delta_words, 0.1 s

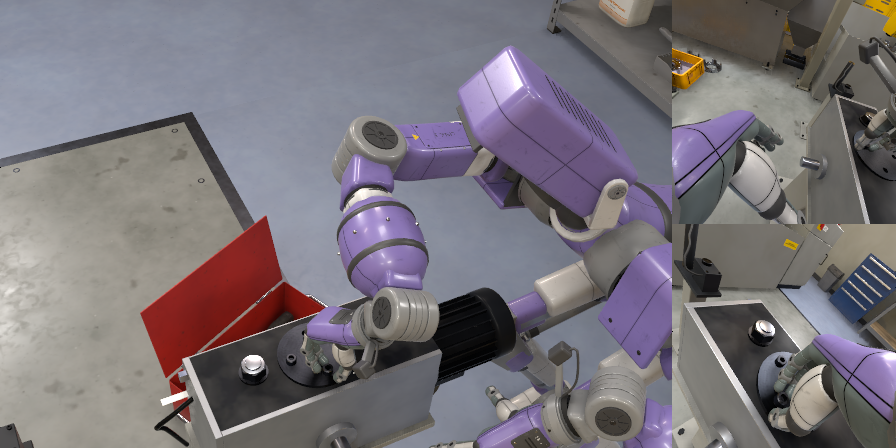R 35 1050 737, 1 100 -1, -79 1 62, 19, tips 15 29 124, 24 64 125, 6 63 125, -10 41 63. L 223 1014 627, -38 67 64, 68 -27 68, 96, tips 15 12 123, 21 -106 124, 4 -106 125, -13 -107 122. Camera 1690, 3 71 70, 100 -4 0

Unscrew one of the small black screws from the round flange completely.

R near 1 cw 27 open 1t500500500i500500500m501501501r500500502 L right 0 tipaway 0
